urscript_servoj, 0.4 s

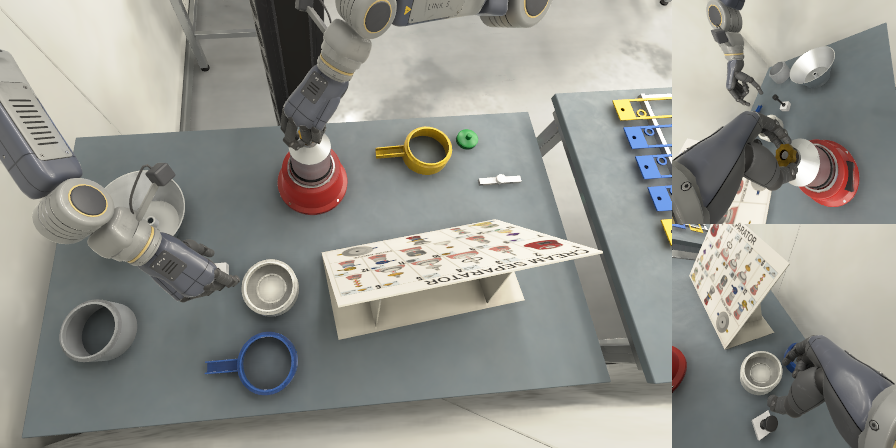R joints 77 69 -112 81 107 -38 -32, 463 -301 172, -13 24 -96, 90 44 -1, 34, tips 15 13 125, 15 81 126, 6 43 74, -10 40 66, -22 39 60. L joints 32 38 -104 114 25 -66 20, 280 -78 215, 0 0 -100, -41 91 0, 30, tips 16 -24 124, 24 -68 125, 6 -70 125, -10 -40 65, -21 -39 59. Torso joints 744. Base. Camera 655 -171 791, -30 13 -94, 34 94 2
servoj([1.3480, 1.2014, -1.9534, 1.4146, 1.8595, -0.6590, -0.5596]) # right
rq_move(164) # right
set_thumb([0.015, 0.013, 0.125]) # right
set_index([0.015, 0.081, 0.126]) # right
set_middle([0.006, 0.043, 0.074]) # right
set_ring([-0.010, 0.040, 0.066]) # right
set_little([-0.022, 0.039, 0.060]) # right
servoj([0.5498, 0.6553, -1.8202, 1.9984, 0.4306, -1.1521, 0.3493]) # left
rq_move(176) # left
set_thumb([0.016, -0.024, 0.124]) # left
set_index([0.024, -0.068, 0.125]) # left
set_middle([0.006, -0.070, 0.125]) # left
set_ring([-0.010, -0.040, 0.065]) # left
set_little([-0.021, -0.039, 0.059]) # left
set_torso([0.744])
set_base([0.000, 0.000, 0.0000])

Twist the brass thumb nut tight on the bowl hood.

servoj([1.3498, 1.2022, -1.9529, 1.4159, 1.8604, -0.6601, -0.5604]) # right
rq_move(165) # right
set_thumb([0.015, 0.012, 0.125]) # right
set_middle([0.006, 0.044, 0.073]) # right
set_ring([-0.010, 0.040, 0.067]) # right
set_little([-0.021, 0.039, 0.060]) # right
servoj([0.3891, 0.9879, -1.7395, 1.7565, 1.3255, -0.9845, -0.6186]) # left
rq_move(220) # left
set_thumb([0.016, -0.046, 0.118]) # left
set_index([0.022, -0.056, 0.121]) # left
set_middle([0.006, -0.058, 0.121]) # left
set_ring([-0.010, -0.040, 0.060]) # left
set_little([-0.020, -0.039, 0.055]) # left
set_base([0.000, 0.000, -0.0002])
